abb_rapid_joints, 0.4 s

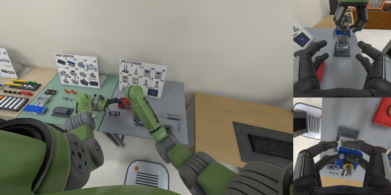R joints -42 22 11 84 113 156 140, 432 124 149, 0 0 -100, 97 26 0, 15, tips 18 -16 131, 18 15 131, -18 16 131, -18 -16 131. L joints 39 16 45 8 134 -165 41, 461 259 160, 0 -97 -26, -100 0 0, 72, tips 18 44 147, 18 -44 147, -18 -43 147, -18 44 146. Torso joints 812. Base. Camera 106 14 829, 58 8 -81, 14 -99 0
T_ROB_R: MoveAbsJ [-42.5,21.6,11.0,83.6,112.6,156.4,140.3], vmax, fine, tool0;
T_ROB_R: g_MoveTo 14.6;
T_ROB_R: Set_thumb [18.5,-15.6,130.6];
T_ROB_R: Set_index [18.4,15.0,130.6];
T_ROB_R: Set_middle [-18.4,15.9,131.0];
T_ROB_R: Set_ring [-18.4,-16.2,130.7];
T_ROB_L: MoveAbsJ [38.6,16.2,45.0,8.3,134.1,-164.7,41.1], vmax, fine, tool0;
T_ROB_L: g_MoveTo 72.2;
T_ROB_L: Set_thumb [18.4,44.0,146.6];
T_ROB_L: Set_index [18.4,-44.2,146.7];
T_ROB_L: Set_middle [-18.4,-43.4,146.9];
T_ROB_L: Set_ring [-18.4,44.3,146.4];
Set_torso [812.0];
Set_base [0.0,0.0,0.0];

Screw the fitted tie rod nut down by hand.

T_ROB_R: MoveAbsJ [-42.7,16.0,19.0,81.1,112.3,156.8,105.7], vmax, fine, tool0;
T_ROB_R: Set_index [18.4,15.2,130.6];
T_ROB_R: Set_middle [-18.4,16.2,131.1];
T_ROB_R: Set_ring [-18.4,-15.3,131.1];
T_ROB_L: MoveAbsJ [38.6,16.2,44.9,8.3,134.1,-164.7,41.1], vmax, fine, tool0;
T_ROB_L: g_MoveTo 71.9;
T_ROB_L: Set_thumb [18.4,43.9,146.6];
T_ROB_L: Set_index [18.4,-44.3,146.7];
T_ROB_L: Set_middle [-18.4,-43.7,146.9];
T_ROB_L: Set_ring [-18.4,43.9,147.2];
Set_base [-0.1,0.0,0.0];
